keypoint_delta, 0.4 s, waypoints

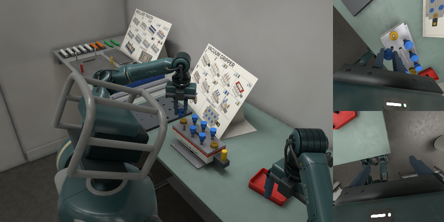R 297 621 512, 0 100 0, 57 0 -82, 110. L 52 659 1013, 0 100 1, 99 0 -17, 23. Base. Camera 821, 0 54 84, 100 1 0

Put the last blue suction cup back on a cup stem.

R500500500 L514521486491500501510501498 B500500500
